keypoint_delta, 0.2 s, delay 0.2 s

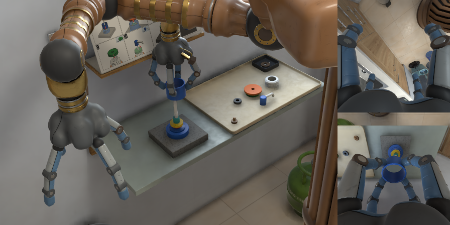R -48 873 1313, 1 100 0, -99 1 17, 63, tips 0 -40 178, 41 0 178, 0 42 178, -41 0 178. L -234 707 746, 0 100 0, 68 0 73, 195, tips 0 110 179, 110 0 179, 0 -110 179, -110 0 179. Camera 1107, -5 60 80, 100 8 0

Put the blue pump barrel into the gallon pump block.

R496576496483501503512500497t500509497i486500495m500486495r514500495 L501500501
